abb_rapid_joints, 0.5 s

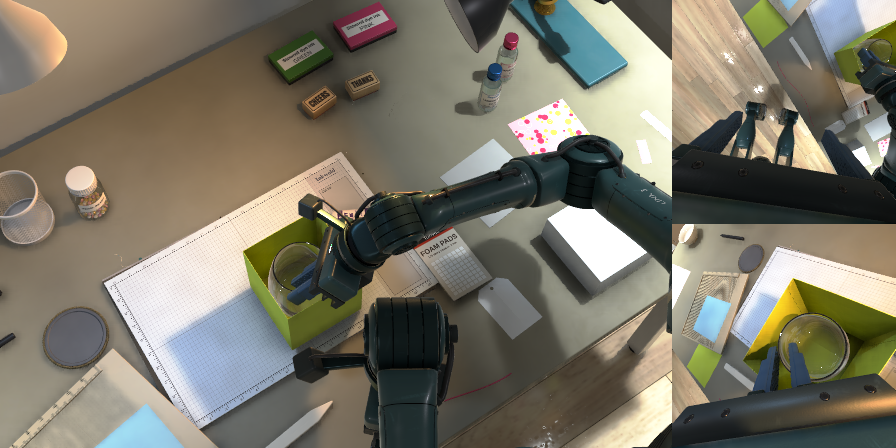R joints 46 47 -44 102 51 -70 43, 576 -234 859, 57 20 -80, 2 -97 -23, 15. L joints 113 7 -81 79 -69 105 -103, 415 -30 1098, 0 0 -100, 0 -100 0, 110. Torso joints 321. Camera 408 250 2043, 11 -45 -89, -98 -21 -1
T_ROB_R: MoveAbsJ [46.4,46.9,-43.7,101.5,51.3,-70.5,42.9], vmax, fine, tool0;
T_ROB_R: g_MoveTo 15.0;
T_ROB_L: MoveAbsJ [113.2,6.9,-80.9,79.4,-68.8,105.2,-102.6], vmax, fine, tool0;
T_ROB_L: g_MoveTo 110.0;
Set_torso [321.2];

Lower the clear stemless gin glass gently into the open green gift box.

T_ROB_R: MoveAbsJ [50.1,54.0,-37.9,112.9,59.6,-80.4,46.5], vmax, fine, tool0;
